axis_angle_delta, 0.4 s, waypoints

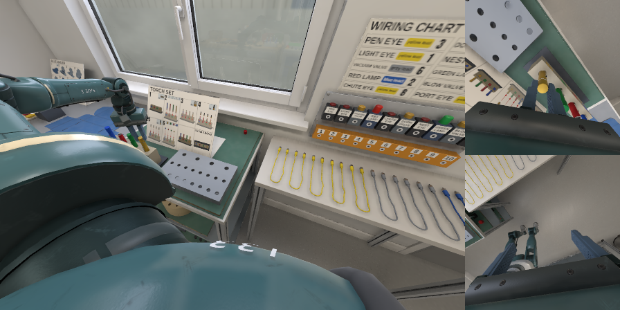R 380 -337 499, 0 0 -100, 0 -100 0, 110. L 271 684 175, 0 0 -100, -77 64 0, 20. Base. Head 38 44. Camera 94 50 582, 57 44 -70, 61 -79 0

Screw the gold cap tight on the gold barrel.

right position: 0.0 0.0 0.0
left position: -0.1 0.0 -0.2; rotation: -0.01 0.01 -1.00 51.7; gripper: 1.5
base: 0.0 0.0 0.0
head: -0.1 0.0
